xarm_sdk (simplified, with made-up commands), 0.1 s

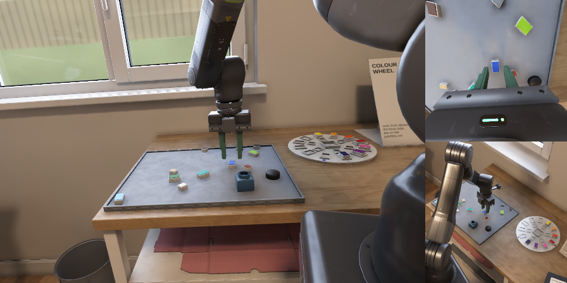R 495 292 47, 0 -1 -100, 12 -99 1, 33. Base. Camera -145 159 312, 91 27 -32, 26 -96 -7
arm.set_servo_cartesian([494.9, 292.4, 47.5, 179.5, -0.1, 6.8])
arm.set_gripper_position(257)
base.move(0.0, 0.0, 0.0)

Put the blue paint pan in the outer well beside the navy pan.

arm.set_servo_cartesian([494.7, 292.1, 44.5, 179.7, -0.1, 6.9])
base.move(-0.1, 0.2, 0.0)
